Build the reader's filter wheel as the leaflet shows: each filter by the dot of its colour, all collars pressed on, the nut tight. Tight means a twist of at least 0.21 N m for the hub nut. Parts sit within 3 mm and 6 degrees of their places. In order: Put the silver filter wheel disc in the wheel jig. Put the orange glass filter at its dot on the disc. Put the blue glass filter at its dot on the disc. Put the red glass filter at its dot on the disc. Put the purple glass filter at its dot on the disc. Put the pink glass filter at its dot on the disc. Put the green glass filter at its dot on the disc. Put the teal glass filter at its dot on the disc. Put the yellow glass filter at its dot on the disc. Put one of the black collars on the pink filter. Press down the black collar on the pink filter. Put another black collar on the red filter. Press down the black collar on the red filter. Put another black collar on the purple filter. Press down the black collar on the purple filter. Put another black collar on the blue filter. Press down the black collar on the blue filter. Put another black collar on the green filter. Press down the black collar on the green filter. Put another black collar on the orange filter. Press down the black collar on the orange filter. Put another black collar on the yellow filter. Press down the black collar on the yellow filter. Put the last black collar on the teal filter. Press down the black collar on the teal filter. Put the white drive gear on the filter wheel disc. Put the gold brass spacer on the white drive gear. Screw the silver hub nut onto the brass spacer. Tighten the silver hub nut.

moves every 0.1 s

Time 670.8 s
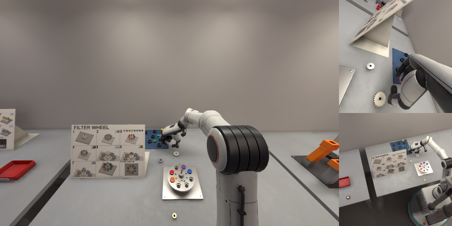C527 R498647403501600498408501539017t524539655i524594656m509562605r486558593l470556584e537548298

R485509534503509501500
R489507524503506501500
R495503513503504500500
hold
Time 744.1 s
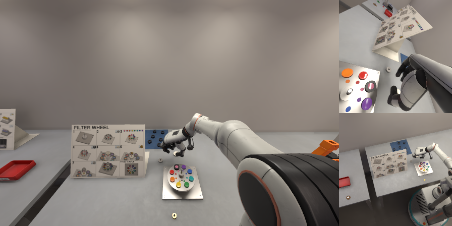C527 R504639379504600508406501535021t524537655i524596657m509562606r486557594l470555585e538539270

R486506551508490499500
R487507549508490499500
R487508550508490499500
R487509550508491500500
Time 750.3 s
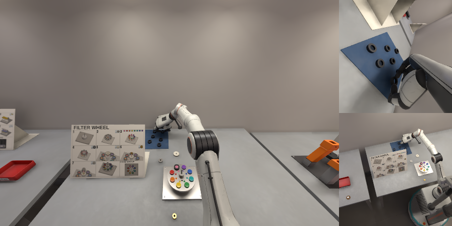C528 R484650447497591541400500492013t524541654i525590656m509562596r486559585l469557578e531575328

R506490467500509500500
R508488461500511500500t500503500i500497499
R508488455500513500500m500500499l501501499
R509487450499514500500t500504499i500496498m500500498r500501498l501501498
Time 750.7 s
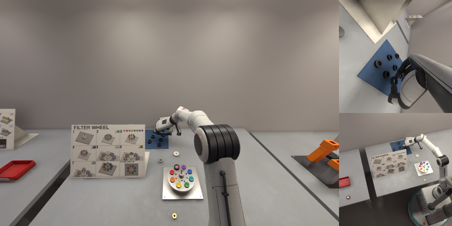C527 R488645430503591542401499510013t524542655i525590656m509563596r486559585l469557577e532555309

R509487448499514499500i501496498m500500497r500501497
R510486447499515499500t501504498m500501497r500501497l500501498
R510485445499515499500
R510485446498515499500l500500499
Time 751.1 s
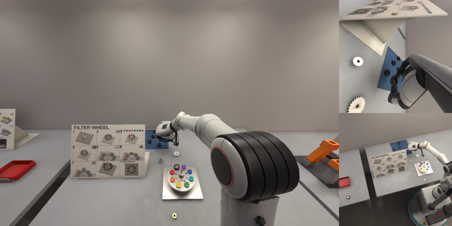C527 R493639407513591540406499533013t524542655i525589656m509563593r486560582l469559575e534542283

R510486447498515499500
R509487448499515500500
R509487449499515499500
R509488452498514499500
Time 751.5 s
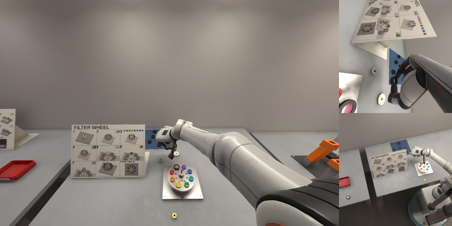C527 R497634387520591537414498551013t524542654i525589656m509564592r486560582l469558575e539538256

R509489454498513499500
R509491456498513499500
R509494456498513499500
R509497456498513499500
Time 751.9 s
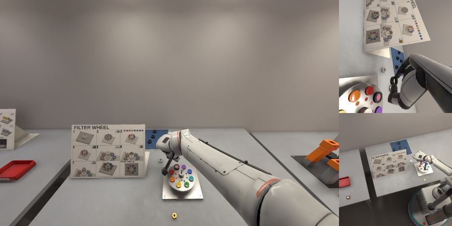C527 R501630364527591531428498569013t524542654i525589656m509564592r486560582l469558575e547541235

R509504460499513498500
R508514466499512498500
R506520476498508499500
R503519488498504499500
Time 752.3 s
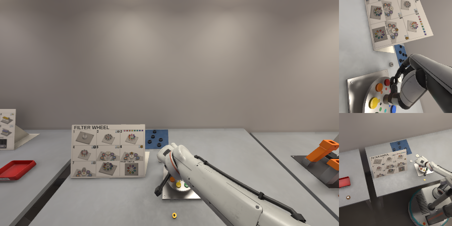C527 R504635351531591527438498578013t525542654i525589656m509563592r486560582l469558575e557547224

R501513496
R501507499499501499500
Ri500497499m500500499
Rt500502500i500498500m500499501r500500501l501500501
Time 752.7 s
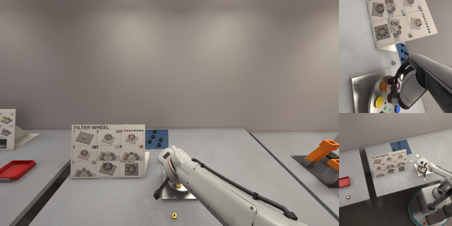C527 R504639350532591525440500580013t524542654i525589656m509563592r486560582l469558575e557546225

Rm500499502r500500502l501499502
Rm500499503
Rt500503499m500500503r500499502l501499502
hold
hold
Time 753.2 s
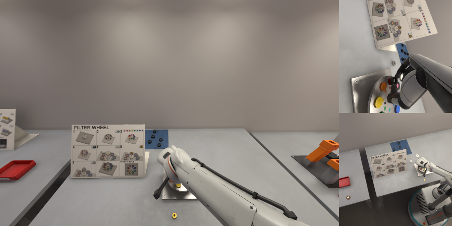C527 R504639350532591525440500580013t524542655i525589656m509563596r486559585l470557577e557546225

hold
R500500501
hold
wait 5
R502501500
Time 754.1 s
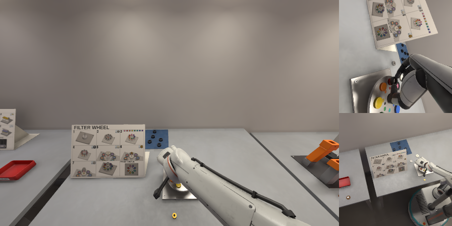C527 R504639350532591525440500580013t524542655i525589656m509563596r486559585l470557577e557546226

R502503500
R502504501
R501504501
R501504500
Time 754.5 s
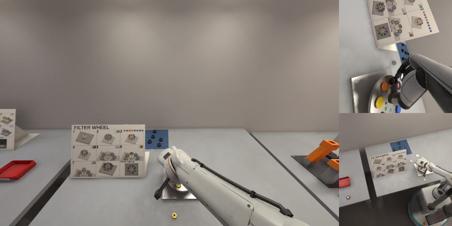C527 R505641350532591525440500580013t524542655i525589656m509563596r486559585l470557577e556546226

R501504499
R501503500
R500501500
hold
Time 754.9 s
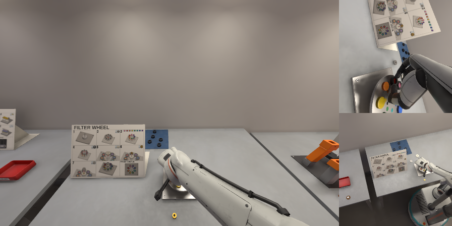C527 R505642350533591525439500580013t524542655i525589656m509563596r486559585l470557577e556545226

hold
Rt500502499i500498499
Rt500501500i500499500
Rt500499500i500501500
Rt500499500
Rt500498500i500502500
